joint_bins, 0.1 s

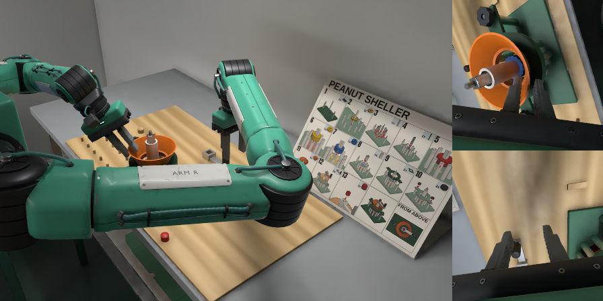R joints 80 37 -76 93 -98 98 -28, 631 -190 131, 0 0 -100, -99 14 0, 45. L joints 71 31 -75 133 57 -86 -39, 448 5 137, 35 -35 -87, -61 61 -50, 18. Torso joints 632. Camera -71 -777 723, 63 55 -54, 66 -75 1

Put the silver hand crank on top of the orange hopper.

128 128 128 128 128 128 128 105 129 128 129 129 130 127 129 41 128
